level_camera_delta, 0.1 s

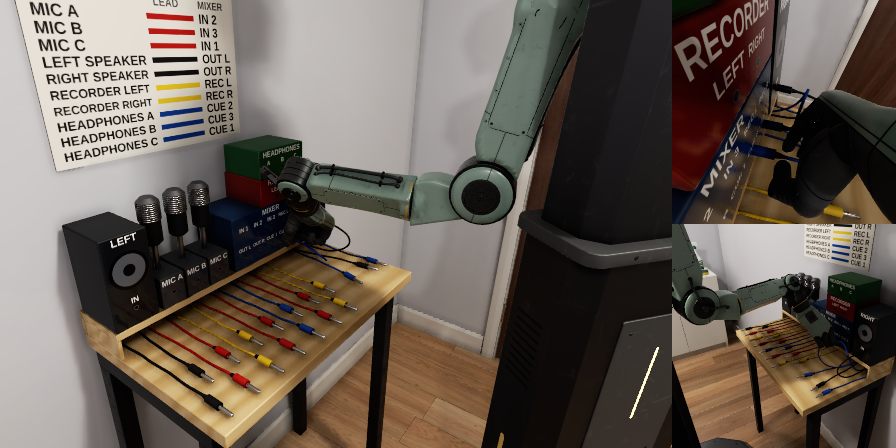R -87 460 955, -38 90 21, 66 11 74, 5, tips 22 38 129, 24 73 130, 8 52 89, -14 48 80. Base. Camera 539, 1 39 92, 100 -2 0

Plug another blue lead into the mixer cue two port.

R509492496500499499501t500500500i500502501m500500501r500500500 B500500500
